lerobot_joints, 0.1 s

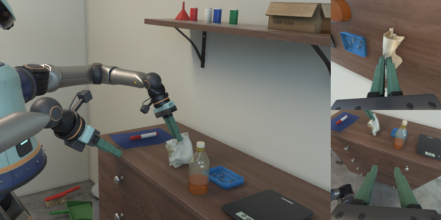R joints 84 59 -75 128 -95 48 10, 426 -63 208, 39 70 -60, 88 -48 0, 39. L joints 81 68 -80 98 -103 66 -91, 540 356 101, 46 -9 -88, -74 51 -44, 3. Torso joints 303. Camera 727 -935 581, -17 95 -28, 98 19 3
{"right_j1.pos": 83.5, "right_j2.pos": 59.2, "right_j3.pos": -74.5, "right_j4.pos": 127.9, "right_j5.pos": -94.6, "right_j6.pos": 47.6, "right_j7.pos": 9.9, "right_grip.pos": 48, "left_j1.pos": 80.8, "left_j2.pos": 68.3, "left_j3.pos": -79.7, "left_j4.pos": 98.1, "left_j5.pos": -102.9, "left_j6.pos": 65.6, "left_j7.pos": -90.5, "left_grip.pos": 4, "t1.pos": 302.8}

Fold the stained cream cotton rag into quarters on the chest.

{"right_j1.pos": 83.5, "right_j2.pos": 59.2, "right_j3.pos": -74.5, "right_j4.pos": 127.9, "right_j5.pos": -94.7, "right_j6.pos": 47.6, "right_j7.pos": 10.0, "right_grip.pos": 48, "left_j1.pos": 75.3, "left_j2.pos": 76.2, "left_j3.pos": -79.4, "left_j4.pos": 103.5, "left_j5.pos": -102.7, "left_j6.pos": 51.9, "left_j7.pos": -90.8, "left_grip.pos": 0, "t1.pos": 302.8}
